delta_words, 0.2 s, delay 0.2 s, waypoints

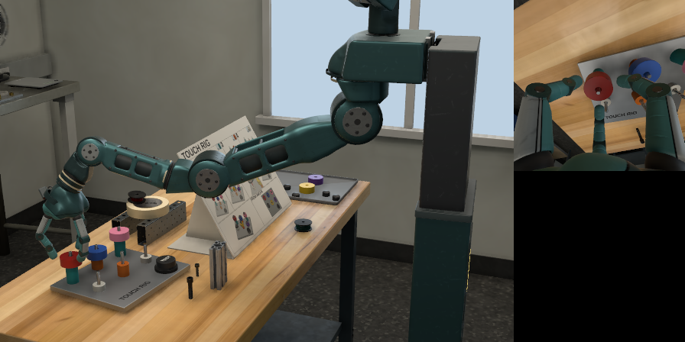R -433 685 1532, 1 100 0, 96 -1 28, 61, tips 0 -38 152, 34 20 152, -33 19 153. Base. Camera 780, 0 31 95, 100 1 0

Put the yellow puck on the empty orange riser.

R right 9 up 128 away 5 ccw 5 open 1t500499500i500500501m500500500 B500500500
